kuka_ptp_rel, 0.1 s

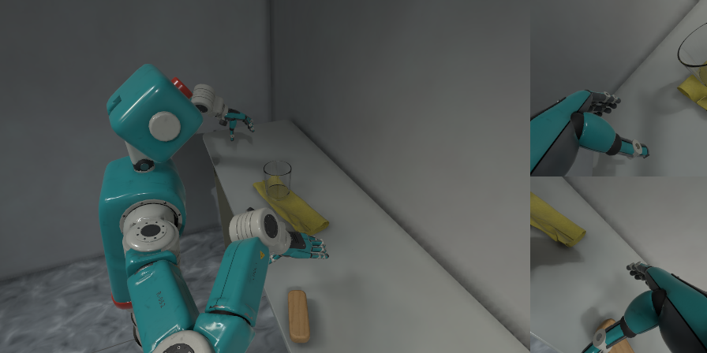R joints 92 87 -64 144 76 -72 66, 307 -176 92, 4 21 -98, 100 -3 3, 63, tips 10 -23 71, 14 86 72, 2 86 72, -8 87 70, -20 82 56. L joints 76 90 -33 131 74 -86 51, 329 267 153, 17 4 -99, -96 -21 -17, 59, tips 10 4 82, 14 -65 83, 3 -65 83, -9 -66 80, -18 -65 70. Torso joints 193. Camera 136 -535 546, 26 79 -56, 94 -33 -3

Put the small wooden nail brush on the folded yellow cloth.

R: PTP_REL {A1 -1.04, A2 5.33, A3 -0.92, A4 -0.50, A5 0.53, A6 3.18, A7 -1.84}
L: GRIP(59.1)
